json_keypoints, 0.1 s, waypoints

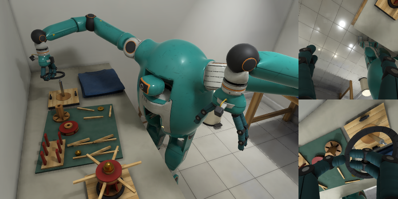R 361 -563 209, 0 1 -100, -81 -58 -1, 6, tips 0 -13 129, 12 10 131, -12 10 130. L 271 368 367, 0 0 -100, 0 -100 0, 126, tips 0 75 145, 12 -74 147, -12 -74 147. Base. Camera 769 502 792, -63 -53 -57, -66 75 4
{"right": {"points": [360.1, -564.5, 328.7, 371.3, -555.3, 208.9, 349.9, -570.6, 208.6], "thumb": [0.0, -13.4, 128.8], "index": [11.5, 10.4, 130.7], "middle": [-11.5, 9.6, 130.2]}, "left": {"points": [270.6, 368.2, 486.7, 270.9, 295.0, 366.8, 270.7, 441.1, 366.6], "thumb": [0.0, 75.2, 145.4], "index": [11.5, -74.0, 146.6], "middle": [-11.5, -74.0, 146.6]}, "base": [0.0, 0.0, 0.000]}

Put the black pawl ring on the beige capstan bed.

{"right": {"points": [353.1, -577.8, 304.0, 362.1, -571.4, 184.1, 345.3, -582.2, 183.9], "thumb": [0.0, -9.2, 126.7], "index": [11.5, 5.7, 128.3], "middle": [-11.5, 6.0, 128.1]}, "left": {"points": [271.1, 368.2, 486.7, 271.4, 295.0, 366.7, 271.2, 441.1, 366.6]}, "base": [-0.1, 0.2, 0.000]}
